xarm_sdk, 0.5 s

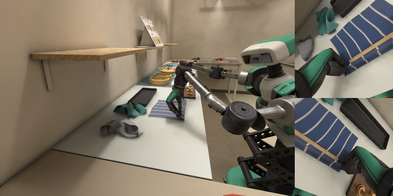R 599 -131 44, -43 0 -90, 90 0 -43, 0, tips 13 40 125, 17 52 126, 4 51 126, -12 47 122, -28 49 110. L 599 125 47, -42 0 -91, -91 0 42, 0, tips 13 -39 125, 18 -51 126, 3 -48 126, -13 -47 122, -28 -49 109. Base. Camera 552 956 406, 24 -91 -33, -97 -26 0
right.set_servo_cartesian([598.6, -131.1, 44.2, -154.7, 0.2, 90.2])
right.set_gripper_position(0)
right.move_thumb(12.5, 40.4, 124.7)
right.move_index(17.2, 51.6, 125.7)
right.move_middle(4.3, 50.7, 126.0)
right.move_ring(-12.4, 47.2, 121.7)
right.move_little(-28.0, 48.9, 109.5)
left.set_servo_cartesian([598.6, 125.0, 46.9, 155.0, 0.0, -90.1])
left.set_gripper_position(0)
left.move_thumb(13.2, -39.2, 125.3)
left.move_index(17.5, -51.5, 125.7)
left.move_middle(2.9, -47.8, 125.7)
left.move_ring(-12.7, -46.5, 121.8)
left.move_little(-28.0, -49.4, 109.3)
base.move(0.0, 0.0, 0.0)

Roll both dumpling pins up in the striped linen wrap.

right.set_servo_cartesian([601.0, -131.7, 43.0, -153.2, 0.1, 90.1])
right.move_thumb(16.9, 63.0, 115.6)
right.move_index(19.3, 37.1, 120.5)
right.move_middle(4.8, 44.2, 122.6)
right.move_ring(-12.4, 47.6, 121.7)
left.set_servo_cartesian([601.0, 126.4, 45.4, 153.6, 0.1, -90.0])
left.move_thumb(17.5, -63.3, 115.6)
left.move_index(19.3, -36.7, 119.8)
left.move_middle(4.8, -41.4, 122.7)
left.move_little(-27.9, -49.4, 109.3)
